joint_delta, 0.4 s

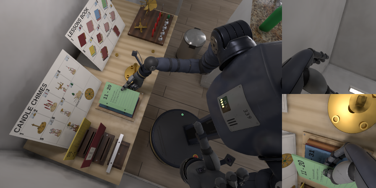R joints -18 13 13 121 30 -70 141, 447 -289 87, 85 44 -29, -17 -29 -94, 0, tips 15 40 124, 22 54 125, 7 54 125, -10 42 56, -22 42 51. L joints 8 7 -24 140 14 25 51, 319 82 620, 16 -70 70, -3 -71 -70, 96, tips 15 12 123, 21 -106 124, 4 -106 125, -13 -107 122, -28 -104 102. Torso joints 792. Camera 462 65 898, -12 -35 -93, -98 20 6

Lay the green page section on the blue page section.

R498488490481489523490500t504537480i497481490m498481488r500500500l501499501
